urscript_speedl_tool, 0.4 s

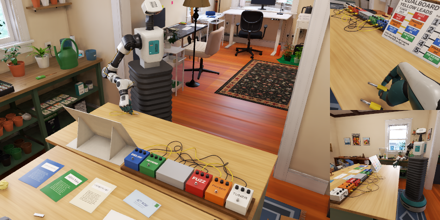R -249 1011 1815, 37 93 -5, -15 1 -99, 3, tips 15 33 124, 16 57 125, 7 44 65, -10 41 58, -21 40 53. Base. Camera 1051, 0 48 88, 100 0 0

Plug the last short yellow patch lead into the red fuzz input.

speedl(in_tool([0.002, 0.000, -0.003, 0.00, 0.00, 0.00]), a=5)
rq_move(254)
set_thumb([0.000, 0.000, 0.000])
set_index([0.000, 0.000, 0.000])
set_middle([0.000, 0.000, 0.000])
set_ring([0.000, 0.003, -0.002])
set_little([-0.001, 0.002, -0.002])
set_base([0.000, 0.000, 0.000])
